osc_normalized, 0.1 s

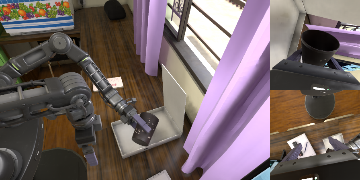R 434 -199 1067, 0 0 -100, 0 100 0, 110. L 659 -100 889, 49 -85 -19, 1 -21 98, 87. Camera 505 -502 1623, 16 67 -72, 97 -23 1

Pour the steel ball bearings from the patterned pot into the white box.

[0.000, 0.000, 0.000, 0.000, 0.000, 0.000, -1.00, -0.001, 0.004, -0.011, -0.052, 0.097, 0.022, -0.41]
